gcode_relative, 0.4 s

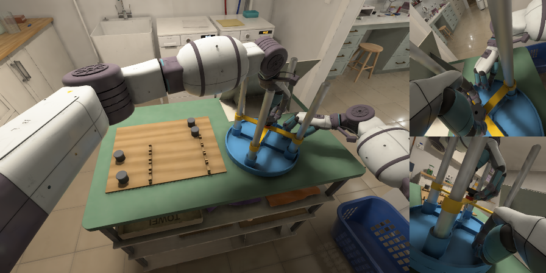R 796 -292 39, 3 46 -89, 40 81 43, 0, tips 20 55 151, 30 65 155, 6 61 152. L 759 -182 161, -22 12 -97, -69 68 24, 37, tips 22 -28 153, 30 -86 154, 6 -85 154. Base. Head 6 46. Camera 197 9 619, 69 7 -72, 10 -99 0

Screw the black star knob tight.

T2 G91 G1 X-1.6 Y2.1 Z-0.5 A0.3 B-0.2 C-38.3 S21.8
T2 M100 (thumb) -1.2 -0.1 0.0
